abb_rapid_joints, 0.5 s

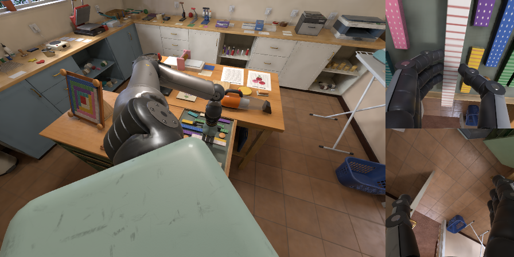R joints -3 135 20 123 -72 44 50, 390 -358 443, 0 0 -100, 0 100 0, 126, tips 0 -75 145, 23 74 147, 0 74 147, -23 74 147. L joints 42 79 -65 114 -73 -14 -14, 359 418 66, -2 -2 -100, 70 71 -3, 21, tips 0 22 145, 23 -16 147, 0 -16 147, -23 -17 146. Torso joints 867. Base. Head 64 52. Camera 84 67 728, 27 55 -79, 90 -44 0
T_ROB_R: MoveAbsJ [-3.2,134.7,20.2,123.2,-72.0,44.0,50.2], vmax, fine, tool0;
T_ROB_R: g_MoveTo 126.1;
T_ROB_R: Set_thumb [0.0,-75.3,145.1];
T_ROB_R: Set_index [23.0,73.6,146.7];
T_ROB_R: Set_middle [0.0,73.6,146.7];
T_ROB_R: Set_ring [-23.0,73.6,146.7];
T_ROB_L: MoveAbsJ [42.4,79.4,-65.3,114.1,-72.9,-14.3,-13.9], vmax, fine, tool0;
T_ROB_L: g_MoveTo 20.8;
T_ROB_L: Set_thumb [0.0,22.0,144.9];
T_ROB_L: Set_index [23.0,-16.2,146.9];
T_ROB_L: Set_middle [0.0,-16.4,146.7];
T_ROB_L: Set_ring [-23.0,-17.0,146.2];
Set_torso [866.6];
Set_base [0.0,0.0,0.0];
Set_head [63.8,51.9];

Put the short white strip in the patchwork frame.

T_ROB_R: MoveAbsJ [-3.0,134.6,20.2,123.4,-72.0,44.0,50.3], vmax, fine, tool0;
T_ROB_L: MoveAbsJ [39.2,86.0,-65.8,115.7,-67.7,-10.2,-7.7], vmax, fine, tool0;
T_ROB_L: g_MoveTo 6.1;
T_ROB_L: Set_thumb [0.0,10.9,141.2];
T_ROB_L: Set_index [23.0,-11.0,145.3];
T_ROB_L: Set_middle [0.0,-11.1,144.9];
T_ROB_L: Set_ring [-23.0,-12.7,144.8];
Set_base [-0.1,0.1,0.0];
Set_head [63.7,51.9];
